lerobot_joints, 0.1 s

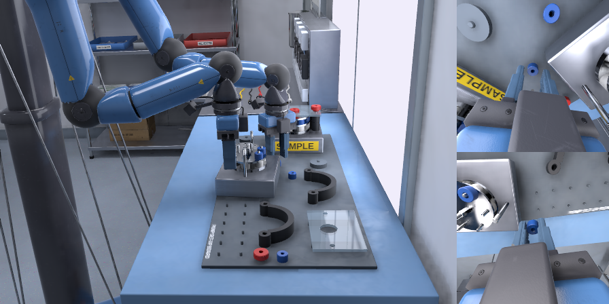R joints -10 0 108 -1 -108 7, 424 -159 120, 0 -1 -100, 4 -100 1, 21. L joints -18 22 65 0 -87 -43, 542 70 46, 0 0 -100, -87 -49 0, 32. Torso joints 831. Base. Camera 509 -1213 560, -8 93 -37, 100 6 -5
{"right_j1.pos": -9.7, "right_j2.pos": -0.3, "right_j3.pos": 108.1, "right_j4.pos": -0.5, "right_j5.pos": -107.9, "right_j6.pos": 7.3, "right_grip.pos": 22, "left_j1.pos": -17.6, "left_j2.pos": 21.8, "left_j3.pos": 65.3, "left_j4.pos": -0.2, "left_j5.pos": -87.1, "left_j6.pos": -43.2, "left_grip.pos": 35, "t1.pos": 831.1, "forward.pos": 0.0, "left.pos": 0.0, "turn_left.pos": 0.0}

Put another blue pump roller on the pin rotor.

{"right_j1.pos": -17.6, "right_j2.pos": 2.6, "right_j3.pos": 107.3, "right_j4.pos": 0.1, "right_j5.pos": -109.7, "right_j6.pos": 14.5, "right_grip.pos": 14, "left_j1.pos": -17.6, "left_j2.pos": 21.7, "left_j3.pos": 65.4, "left_j4.pos": -0.3, "left_j5.pos": -86.9, "left_j6.pos": -43.4, "left_grip.pos": 35, "t1.pos": 831.1, "forward.pos": 0.0, "left.pos": 0.1, "turn_left.pos": 0.0}
